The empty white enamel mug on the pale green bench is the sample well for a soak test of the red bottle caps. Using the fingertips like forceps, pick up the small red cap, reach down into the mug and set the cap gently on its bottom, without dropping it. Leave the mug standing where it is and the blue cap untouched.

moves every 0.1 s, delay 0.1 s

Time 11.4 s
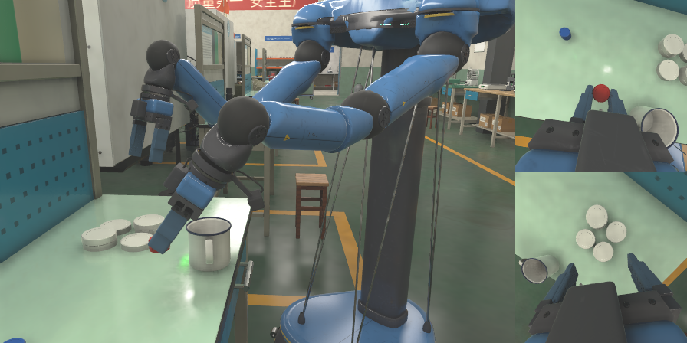C515 R435552476481596479434503575094e491541536 L461568401443582502504501600031e553530455

L511495527500500486500
L512496529500500483500
L512497529500500482500
L513499529499500482500
L514500529499500482500
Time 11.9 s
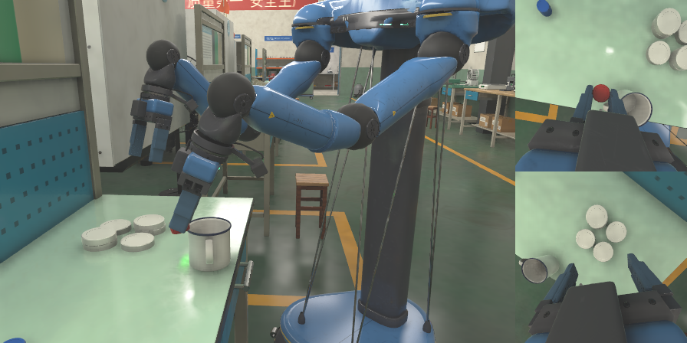C515 R435552476481596479434503575094e491541536 L467567414464593501504500600031e549531461

L514502529500500482500
L513502529500500483500
L511502525500500485500
L509502519500500488500
L507502515
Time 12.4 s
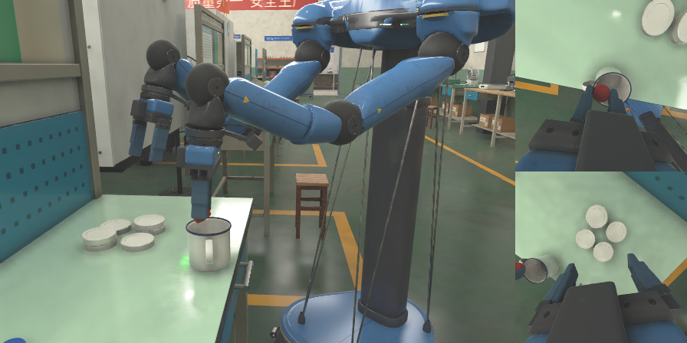C515 R435552476481596479434503575094e491541536 L474568429494600500504500600031e543530469

L505501512500500498500
L503501508
hold
hold
hold
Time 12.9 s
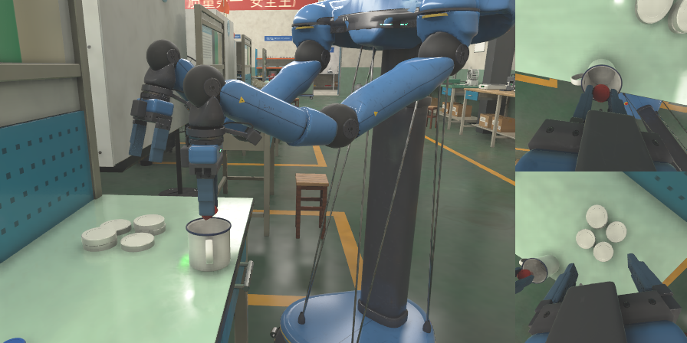C515 R435552476480596479434503575094e491541536 L476569434500600500503500600031e543533472

L501503503500501500500
L501507505
L501513504
L500519502
L500525501
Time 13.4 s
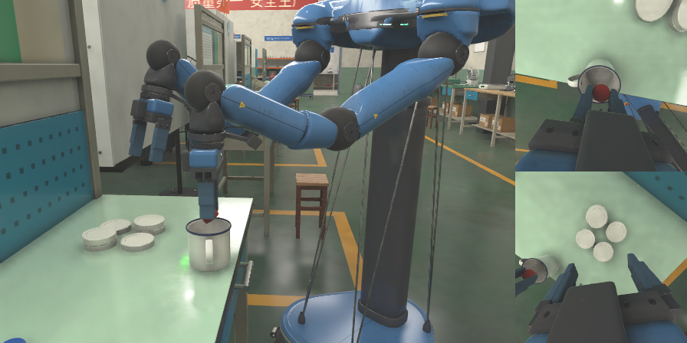C515 R435552476480596479434503575094e491541536 L476572435500600500504500600031e543535473

L500527500
L500526500
L499524500
L498519501
L498513501
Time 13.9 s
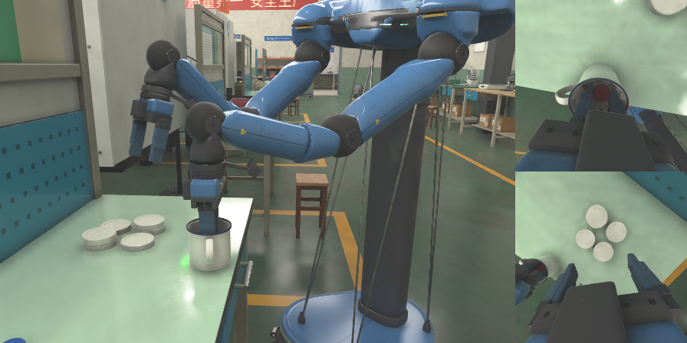C515 R435552476480596479434503575094e491541536 L476586435500600500504500600031e545539474

L499508500
L500505500
L500503500
L501503500
L502505500
